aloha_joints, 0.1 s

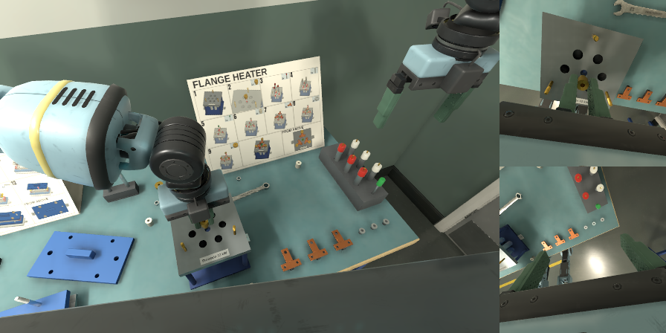R joints 129 63 -103 108 104 -97 44, 424 -343 342, 0 -1 -100, 1 -100 1, 110. L joints 113 22 -110 117 90 -71 106, 356 58 170, 0 -1 -100, 22 -98 0, 17. Torso joints 494. Base. Head -7 50. Camera 121 -9 613, 63 -8 -77, -12 -99 0
[1.967, 0.385, -1.928, 2.035, 1.578, -1.234, 1.845, 0.15, 2.259, 1.095, -1.794, 1.885, 1.818, -1.690, 0.774, 1.00, 0.494, 0.000, 0.000, 0.000, -0.121, 0.879]

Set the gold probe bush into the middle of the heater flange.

[1.958, 0.378, -1.936, 2.031, 1.562, -1.231, 1.852, 0.00, 2.258, 1.096, -1.794, 1.885, 1.818, -1.690, 0.773, 1.00, 0.494, 0.000, 0.000, 0.000, -0.122, 0.878]
